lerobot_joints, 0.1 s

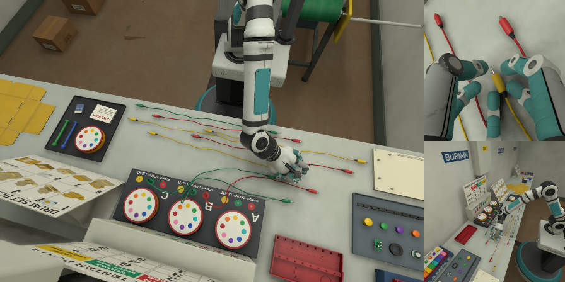R joints -15 25 111 65 49 62, 542 319 26, 5 70 -71, -5 -71 -70, 34, tips 0 -26 147, 25 -8 146, 15 19 146, -15 19 146, -25 -8 146. Torso joints 496. Base. Camera 808 116 819, -37 -15 -92, -24 97 -6
{"j1.pos": -14.5, "j2.pos": 25.4, "j3.pos": 110.9, "j4.pos": 64.6, "j5.pos": 48.9, "j6.pos": 61.6, "grip.pos": 21, "thumb_x.pos": 0.0, "thumb_y.pos": -26.2, "thumb_z.pos": 146.5, "index_x.pos": 25.0, "index_y.pos": -7.9, "index_z.pos": 146.4, "middle_x.pos": 15.1, "middle_y.pos": 18.8, "middle_z.pos": 145.9, "ring_x.pos": -15.1, "ring_y.pos": 18.7, "ring_z.pos": 146.1, "little_x.pos": -24.8, "little_y.pos": -8.3, "little_z.pos": 146.2, "t1.pos": 496.3, "forward.pos": 0.0, "left.pos": 0.0, "turn_left.pos": 0.0}

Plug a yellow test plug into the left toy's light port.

{"j1.pos": -14.7, "j2.pos": 25.7, "j3.pos": 110.9, "j4.pos": 64.9, "j5.pos": 48.7, "j6.pos": 61.2, "grip.pos": 17, "thumb_x.pos": 0.0, "thumb_y.pos": -21.2, "thumb_z.pos": 146.5, "index_x.pos": 18.5, "index_y.pos": -6.4, "index_z.pos": 146.4, "middle_x.pos": 12.1, "middle_y.pos": 16.8, "middle_z.pos": 146.9, "ring_x.pos": -12.1, "ring_y.pos": 16.7, "ring_z.pos": 147.1, "little_x.pos": -19.3, "little_y.pos": -5.8, "little_z.pos": 146.2, "t1.pos": 496.1, "forward.pos": 0.2, "left.pos": 0.2, "turn_left.pos": 0.0}
